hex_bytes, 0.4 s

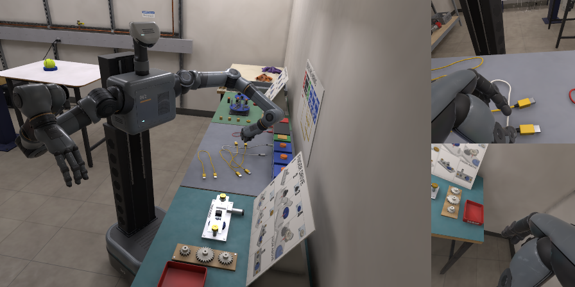R -399 473 711, 0 100 0, 78 0 -63, 96, tips 17 -13 122, 29 106 123, 6 107 125, -18 107 121. L 206 720 1451, 2 87 49, 98 -11 16, 7, tips 18 -29 123, 25 -60 123, 6 -44 74, -13 -41 66. Base. Camera 789, 2 46 89, 100 -4 0

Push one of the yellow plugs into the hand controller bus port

8008008008008008000008008008008008008008008008008008008007927EF8AD8DB876669E1B7FA7EC8017FB7F880A800800800800800800800800800
